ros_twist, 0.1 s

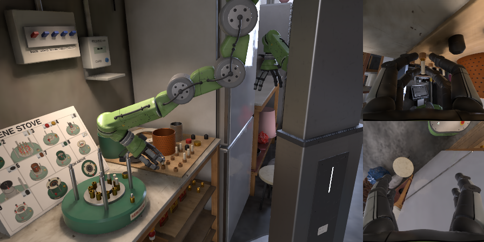R 465 -295 226, 0 0 -100, 0 100 0, 126, tips 18 -74 147, 18 74 147, -18 74 147, -18 -74 147. L 256 438 42, -16 -69 -71, 98 -22 0, 20, tips 18 18 147, 18 -18 146, -18 -12 146, -18 10 147. Base. Camera -660 726 542, 87 -37 -33, -41 -91 -4

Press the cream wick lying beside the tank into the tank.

right_twist: {linear: {x: 0.000, y: 0.000, z: 0.000}, angular: {x: 0.00, y: 0.00, z: 0.00}}
right_gripper: {position: 0.126}
right_thumb: {thumb_x: 0.000, thumb_y: 0.000, thumb_z: 0.000}
right_index: {index_x: 0.000, index_y: 0.000, index_z: 0.000}
right_middle: {middle_x: 0.000, middle_y: 0.000, middle_z: 0.000}
right_ring: {ring_x: 0.000, ring_y: 0.000, ring_z: 0.000}
left_twist: {linear: {x: -0.002, y: 0.002, z: -0.017}, angular: {x: 0.00, y: 0.00, z: 0.00}}
left_gripper: {position: 0.020}
left_thumb: {thumb_x: 0.000, thumb_y: 0.000, thumb_z: 0.000}
left_index: {index_x: 0.000, index_y: 0.000, index_z: 0.000}
left_middle: {middle_x: 0.000, middle_y: 0.000, middle_z: 0.000}
left_ring: {ring_x: 0.000, ring_y: 0.000, ring_z: 0.000}
cmd_vel: {linear: {x: 0.000, y: 0.000}, angular: {z: 0.00}}
